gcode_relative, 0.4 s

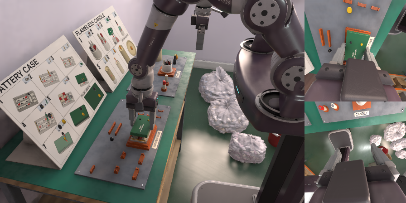R 276 -308 999, 0 0 -100, 0 -100 0, 94. L 444 106 858, 0 0 -100, -100 7 0, 58. Camera 295 755 1418, 14 -80 -58, -98 -18 0

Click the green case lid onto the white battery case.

T2 G91 G1 X0.6 Y4.8 Z-1.1 A0.0 B0.0 C0.0 S48.0
